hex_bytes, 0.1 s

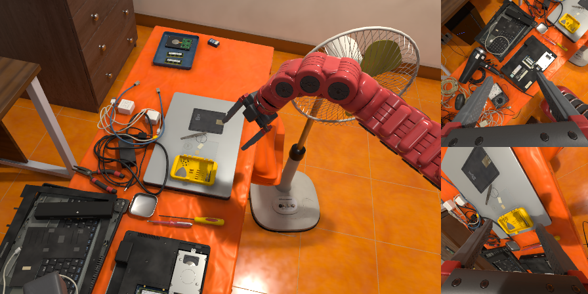R 94 728 594, -40 91 8, 59 32 -74, 80. L -107 443 56, -26 90 35, 79 -1 61, 80. Camera 902, 6 80 60, 100 -7 0

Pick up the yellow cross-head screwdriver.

76383B8258D87D1648333800800800800800800000
